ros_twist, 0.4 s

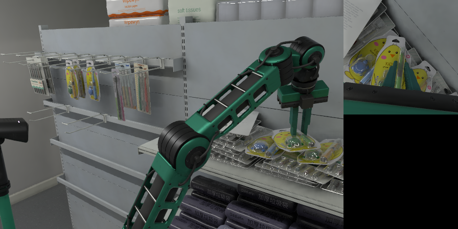R 795 -335 102, 33 14 -93, 63 -77 11, 21. Camera -167 -676 464, 71 64 -29, 66 -75 -6

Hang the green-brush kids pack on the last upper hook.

twist: {linear: {x: -0.075, y: -0.003, z: 0.107}, angular: {x: 0.03, y: -0.31, z: -0.03}}
gripper: {position: 0.000}
